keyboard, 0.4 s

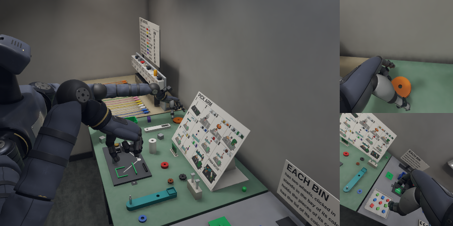R -111 424 561, 0 100 0, 93 0 37, 23, tips 14 21 124, 15 74 125, 6 43 74, -10 40 66, -21 39 59. L 61 736 1393, 37 88 -30, -63 0 -78, 70, tips 15 11 123, 15 -103 125, 6 -44 74, -10 -40 66, -21 -39 59. Base. Camera 788, 1 47 88, 100 -1 0

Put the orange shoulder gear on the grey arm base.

L> f38 s1 x12 thumb 0 -3 0 index 0 2 1
